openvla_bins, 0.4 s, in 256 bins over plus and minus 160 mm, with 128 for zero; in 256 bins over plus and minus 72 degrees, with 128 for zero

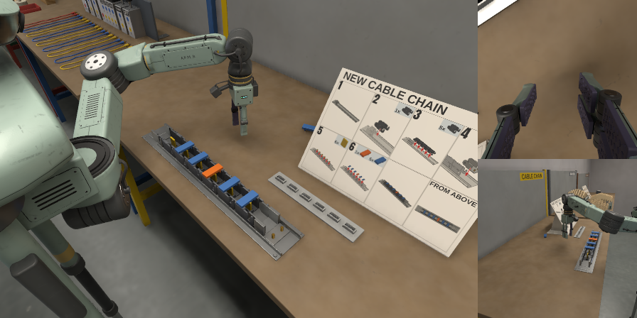R 9 -105 938, 3 74 67, -22 -65 73, 46. Base. Camera 643, -4 -74 -67

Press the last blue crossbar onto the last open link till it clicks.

199 112 141 129 147 146 98 128 128 128
